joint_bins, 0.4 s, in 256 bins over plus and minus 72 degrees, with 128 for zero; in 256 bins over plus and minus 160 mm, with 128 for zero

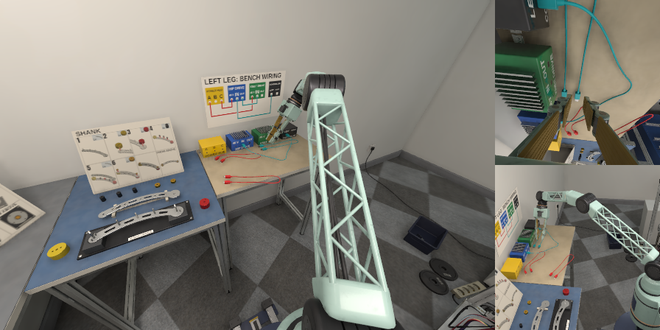R joints 33 63 44 28 91 -125, 925 -402 76, 3 54 -84, -100 5 0, 31. Torso joints 19. Base. Camera 59 173 614, 73 -34 -59, -42 -91 0

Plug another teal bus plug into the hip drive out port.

126 127 137 129 120 126 44 128 128 128 128
